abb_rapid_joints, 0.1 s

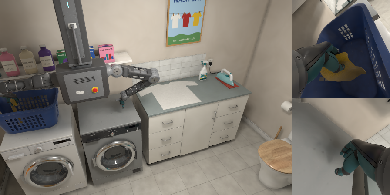R joints -17 77 -49 127 -21 -47 95, 269 -313 947, 1 -1 -100, 100 1 1, 54, tips 15 12 124, 21 81 125, 4 82 125, -13 82 122. L joints 53 93 -79 73 135 -65 -107, 382 643 1122, 6 12 -99, -37 93 9, 7, tips 14 -38 123, 21 -60 125, 4 -60 125, -13 -57 123. Torso joints 755. Base. Camera -1373 -22 2166, 78 -26 -56, -33 -95 -1
T_ROB_R: MoveAbsJ [-17.4,77.1,-49.3,126.8,-20.6,-46.6,94.9], vmax, fine, tool0;
T_ROB_R: g_MoveTo 54.4;
T_ROB_R: Set_thumb [14.6,12.1,124.2];
T_ROB_R: Set_index [21.2,81.5,125.1];
T_ROB_R: Set_middle [3.5,81.6,125.1];
T_ROB_R: Set_ring [-12.8,82.0,121.7];
T_ROB_L: MoveAbsJ [53.3,92.6,-79.0,72.9,135.1,-65.1,-107.3], vmax, fine, tool0;
T_ROB_L: g_MoveTo 7.3;
T_ROB_L: Set_thumb [14.4,-37.8,123.0];
T_ROB_L: Set_index [20.6,-60.5,125.5];
T_ROB_L: Set_middle [4.2,-59.6,124.5];
T_ROB_L: Set_ring [-13.1,-57.2,122.5];
Set_torso [754.9];
Set_base [0.0,0.0,0.0];

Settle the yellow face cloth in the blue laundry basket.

T_ROB_R: g_MoveTo 54.8;
T_ROB_R: Set_thumb [14.8,12.7,124.1];
T_ROB_R: Set_index [21.2,81.7,125.1];
T_ROB_R: Set_middle [3.6,80.8,125.1];
T_ROB_R: Set_ring [-12.7,82.2,121.7];
T_ROB_L: MoveAbsJ [53.3,92.5,-78.9,72.6,135.2,-65.3,-107.4], vmax, fine, tool0;
T_ROB_L: g_MoveTo 0.0;
T_ROB_L: Set_thumb [16.6,-47.7,119.8];
T_ROB_L: Set_index [20.4,-52.0,122.7];
T_ROB_L: Set_middle [4.3,-57.7,123.7];
T_ROB_L: Set_ring [-12.8,-55.1,121.8];
Set_base [0.0,-0.2,0.0];
